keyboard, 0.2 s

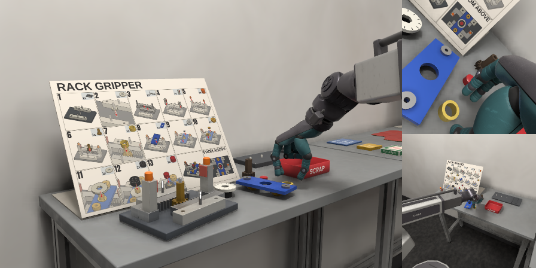R 216 241 884, 0 100 0, -74 0 68, 42, tips 15 19 122, 23 76 123, 7 76 123, -9 31 78, -18 32 70. Camera 280, 0 16 99, 100 1 0

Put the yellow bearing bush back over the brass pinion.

> a5 f8 s6 x1
